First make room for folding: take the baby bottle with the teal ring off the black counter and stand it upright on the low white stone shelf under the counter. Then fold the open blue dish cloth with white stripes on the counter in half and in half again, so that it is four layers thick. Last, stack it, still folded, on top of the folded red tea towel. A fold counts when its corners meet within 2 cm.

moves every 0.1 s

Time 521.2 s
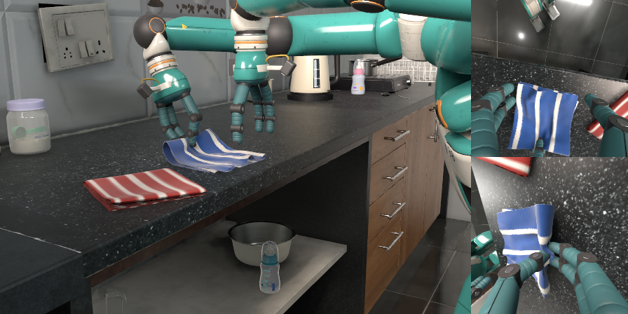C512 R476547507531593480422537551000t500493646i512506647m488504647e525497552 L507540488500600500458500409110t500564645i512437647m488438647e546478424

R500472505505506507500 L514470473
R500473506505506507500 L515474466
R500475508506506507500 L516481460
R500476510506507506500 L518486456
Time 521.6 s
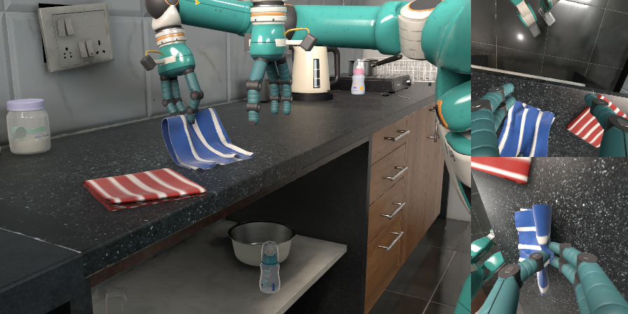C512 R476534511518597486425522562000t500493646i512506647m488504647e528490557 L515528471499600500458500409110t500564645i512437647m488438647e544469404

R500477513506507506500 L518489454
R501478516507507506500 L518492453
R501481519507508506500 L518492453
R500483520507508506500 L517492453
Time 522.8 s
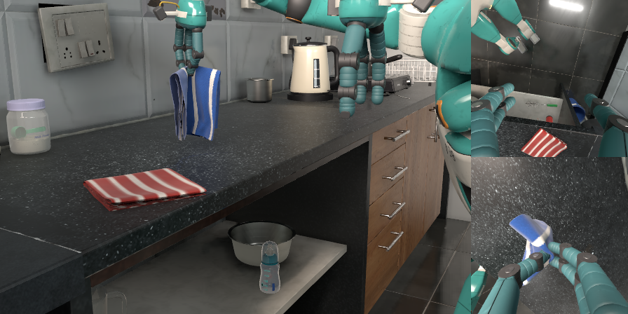C512 R475512537491598515450482585000t500493646i512506647m488504647e539478568 L541516409500600501458501409110t500564645i512437647m488438647e570463343

L513493466e530497476
R499500501 L508496478
R499500500 L503498491
hold
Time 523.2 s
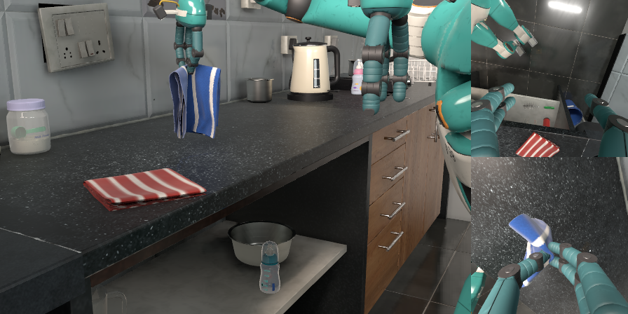C512 R475511538491598517451481585000t500493646i512506647m488504647e539477568 L544515401500600501458500409110t500564645i512437647m488438647e579462336

hold
hold
hold
hold
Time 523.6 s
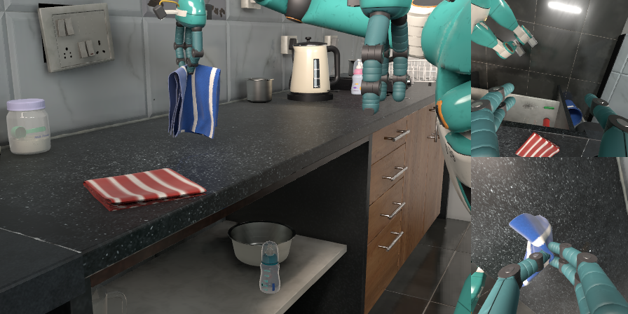C512 R475511538491598517451481585000t500493646i512506647m488504647e539477568 L544515401500600500458500409110t500564645i512437647m488438647e579462336

hold
hold
R500500500500500501500
hold
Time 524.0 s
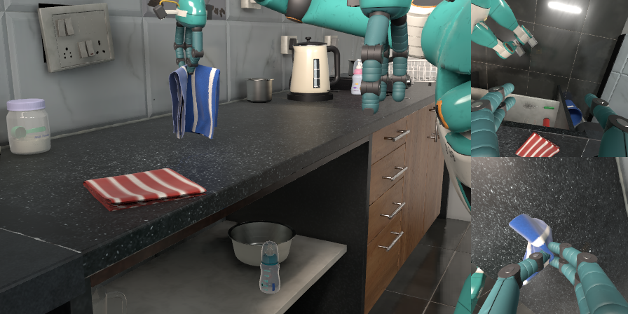C512 R475511538490598517451481585000t500493646i512506647m488504647e539477568 L544515401500600500458500409110t500564645i512437647m488438647e579462336

hold
hold
hold
hold
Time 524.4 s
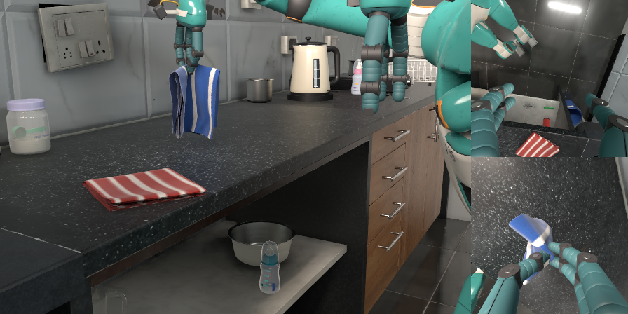C512 R475511538490598517451480585000t500493646i512506647m488504647e540477568 L544515402500600500458500409110t500564645i512437647m488438647e579462336

hold
hold
hold
hold
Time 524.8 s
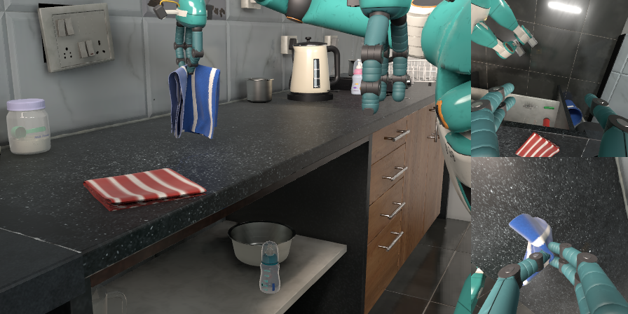C512 R475511538490598517451480585000t500493646i512506647m488504647e540477568 L544515402500600500458500409110t500564645i512437647m488438647e579462336

R505508492
R509516483501500500500
R511519480502500501500
R511519479 L500500499
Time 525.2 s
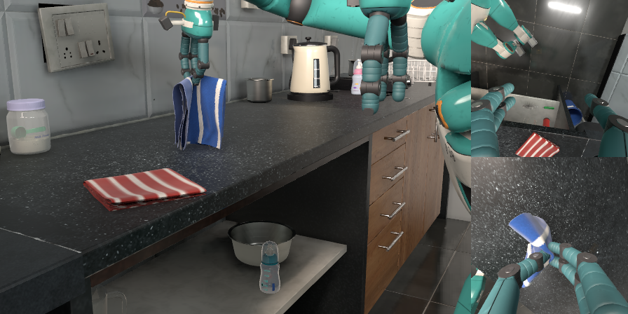C512 R478517532489598519451479585000t500493646i512506647m488504647e539479568 L544515402500600500458500409110t500564645i512437647m488438647e579462336

R512520480501500501500
R512520479502500501500e498502498
R512519479503500501500
R512519479503500501500
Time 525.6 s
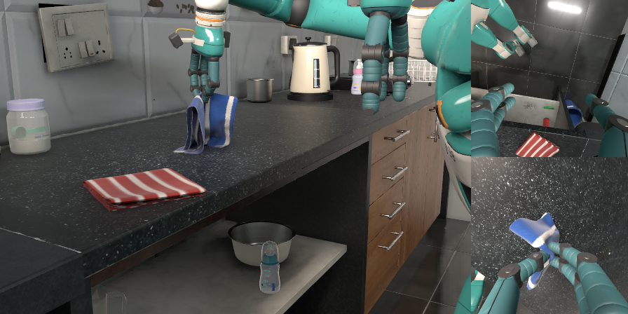C512 R485527522487597523452474584000t500493646i512506647m488504647e538481567 L544515401500600500458500409110t500564645i512437647m488438647e579462336

R512520478503500502500
R511519479503500502500
R512520479503500502500
R512519479503500502500
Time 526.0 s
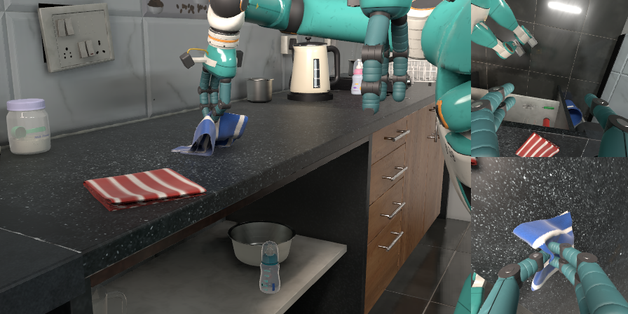C512 R490535513484595527453468582000t500493646i512506647m488504647e534484564 L544515401500600500458500409110t500564645i512437647m488438647e579462336

R511518480503500501500
R510518481503500501500
R510518482503500502500
R510517482503500502500e489506485
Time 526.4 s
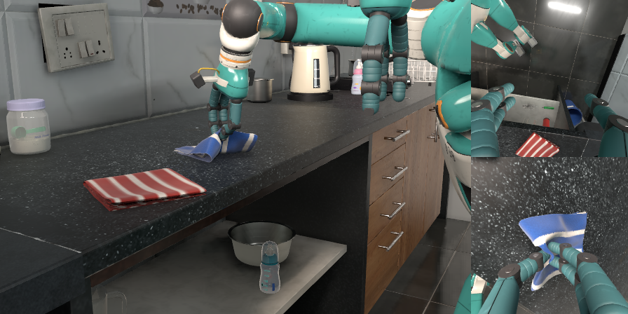C512 R494543504481593532454463581000t500493646i512506647m488504647e529489558 L544515401500600500458500409110t500564645i512437647m488438647e579462336

R510516482503500501500e489499483
R510515482503500501500e489497482 L500500500
R509512484e491496484
R507508487e494499490
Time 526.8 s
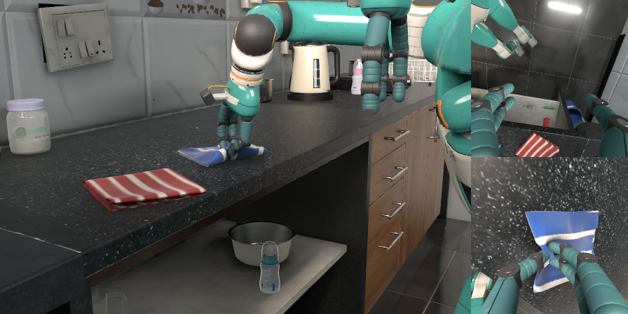C512 R499549497480591535455459579000t500493646i512506647m488504647e524488550 L544515401500600500458500409110t500564645i512437647m488438647e579462336

R504503493e497499494
Re499501498
hold
L500500500
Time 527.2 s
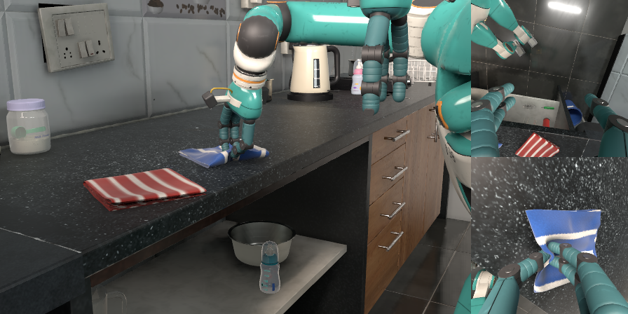C512 R499550496480591535454460579000t500493646i512506647m488504647e524489549 L544515401500600500458500409110t500564645i512437647m488438647e579462336

hold
hold
R496487505498500500500
R492472511497500499500
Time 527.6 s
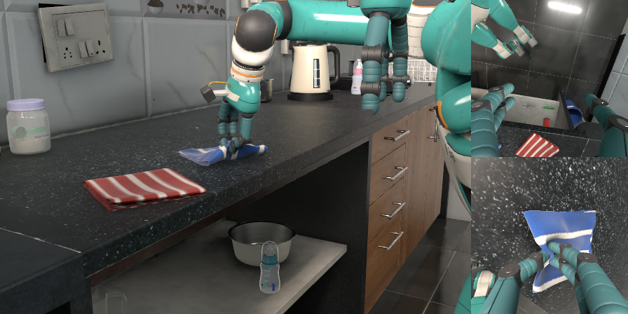C512 R498546498480592533454461580000t500493646i512506647m488504647e525488550 L544515401500600500458500409110t500564645i512437647m488438647e579462336

R490464514496500497500
R489461516495500497500
R488459516495500497500
R487460515495500497500
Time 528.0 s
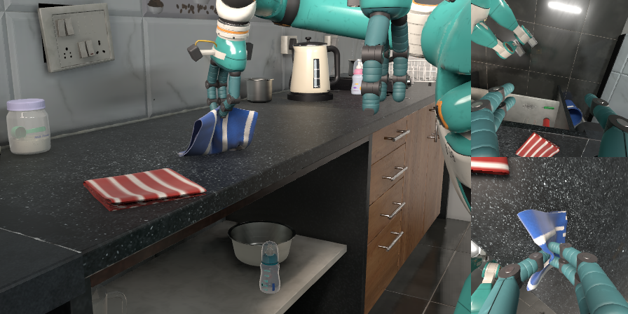C512 R494531503484595527453469582000t500493646i512506647m488504647e530480557 L544515401500600500458500409110t500564645i512437647m488438647e579462336

R484461512495500497500
R481463508496500497500e503486499
R475470498497500498500e495484487
R469479487497500499500e489484477
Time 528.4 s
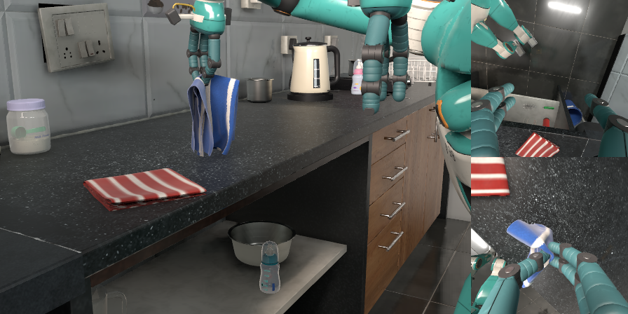C512 R484514505489597520451477584000t500493646i512506647m488504647e531474556 L544514401500600500458500409110t500564645i512437647m488438647e579462336

R466489480e485487470
R466496476499500500500e483493466
R466498474
R467500474
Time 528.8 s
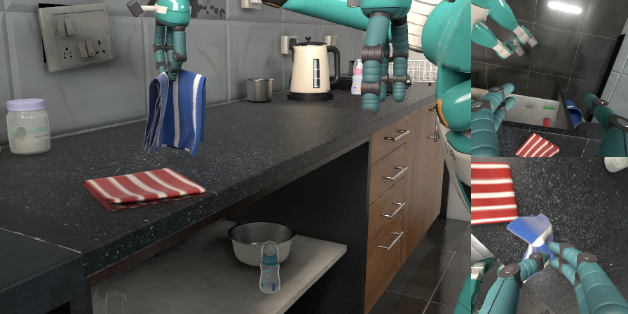C512 R471511496490598518451480585000t500493646i512506647m488504647e524470541 L544515401500600500458500409110t500564645i512437647m488438647e579462336

R467500474
R468500474500500500500
R468499475
R469499476499500501500
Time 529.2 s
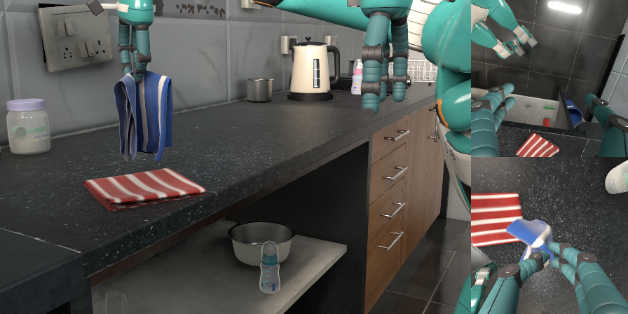C512 R455511483491598517451481585000t500493646i512506647m488504647e518471520 L544515401500600500458500409110t500564645i512437647m488438647e579462336

R477500482
R486500489
R490500493
R490500493
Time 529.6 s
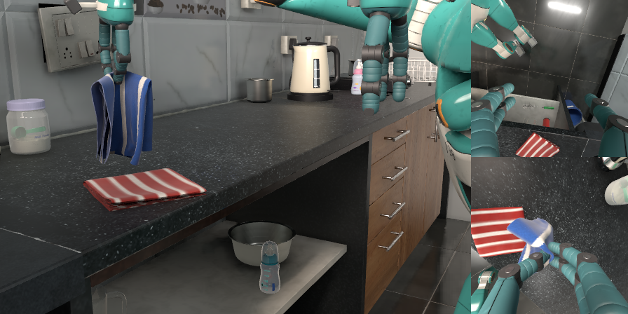C512 R449511477491598516451481585000t500493646i512506647m488504647e518472504 L544515401500600500458500409110t500564645i512437647m488438647e579462336

R490500492
R494499494e508503457
Re505502475
hold
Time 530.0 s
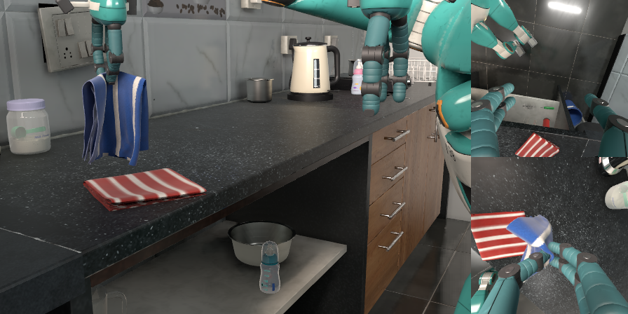C512 R446511475490598516451481585000t500493646i512506647m488504647e520473489 L544515401500600500458500409110t500564645i512437647m488438647e579462336

hold
hold
hold
hold
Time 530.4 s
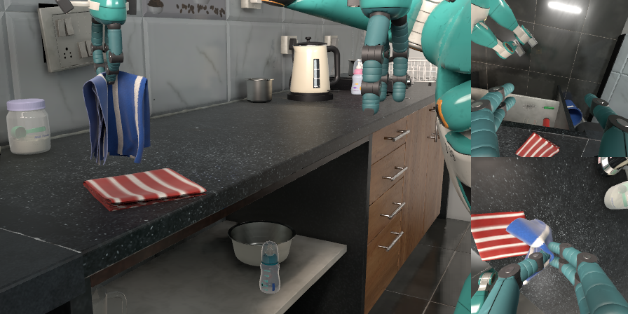C512 R446511475490598517451481585000t500493646i512506647m488504647e520472489 L544515401500600500458500409110t500564645i512437647m488438647e579462336

hold
hold
hold
hold
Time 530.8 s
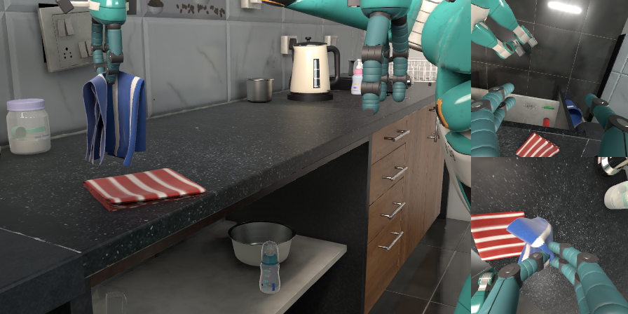C512 R446511475490598516451481585000t500493646i512506647m488504647e520472489 L544515401500600500458500409110t500564645i512437647m488438647e579462336

hold
hold
hold
hold
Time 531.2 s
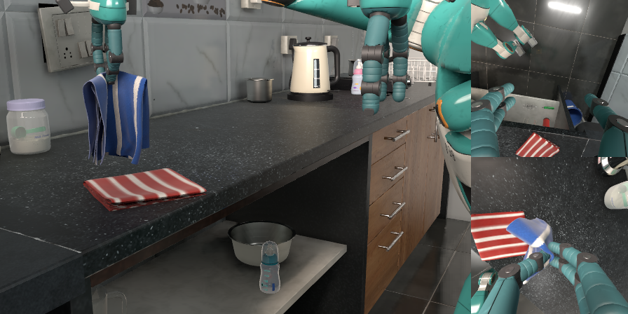C512 R446511475490598516451481585000t500493646i512506647m488504647e520472489 L544515401500600500458500409110t500564645i512437647m488438647e579462336

hold
hold
hold
hold
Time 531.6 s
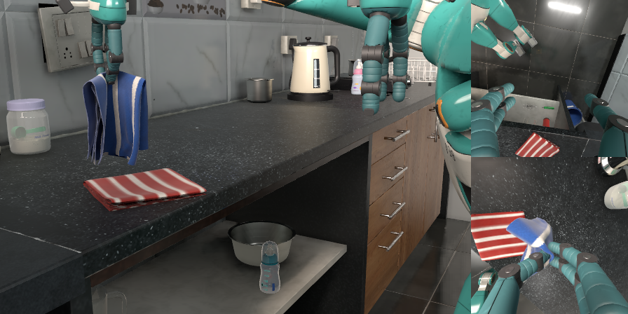C512 R446511475490598516451481585000t500493646i512506647m488504647e520472489 L544515401500600500458500409110t500564645i512437647m488438647e579462336

hold
hold
hold
hold
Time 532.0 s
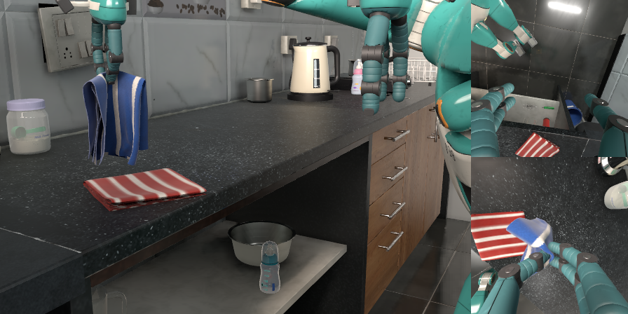C512 R446511475490598516451481585000t500493646i512506647m488504647e520472489 L544515401500600500458500409110t500564645i512437647m488438647e579462336

hold
R503506494e495501516
R506511487501500500500e494503524 Le499501500
R507512486501500501500
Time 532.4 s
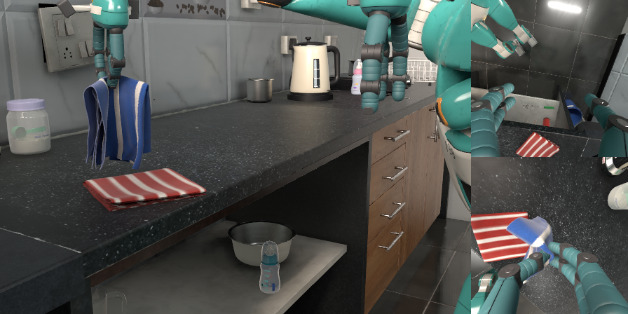C512 R448514472490598518451480585000t500493646i512506647m488504647e519473495 L544515401501600500458500409110t500564645i512437647m488438647e579461336

R510518482502500500500
R511514477501500501500
R512520477502500501500
R511520477503500502500
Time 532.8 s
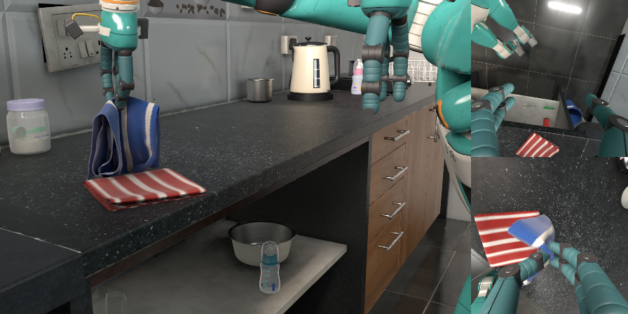C512 R453522463488597521452476584000t500493646i512506647m488504647e518476497 L544515401500600500458500409110t500564645i512437647m488438647e579462336

R511521477503500502500
R512520477503500502500
R512521478504500502500
R512521478504500502500
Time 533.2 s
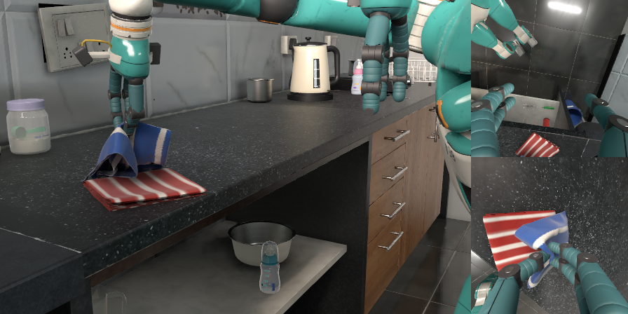C512 R458529454485595526453470583000t500493646i512506647m488504647e518480493 L544515401500600500458500409110t500564645i512437647m488438647e579462336

R511521479504499502500
R510519480503499502500
R510519481503500502500
R511519482503500502500
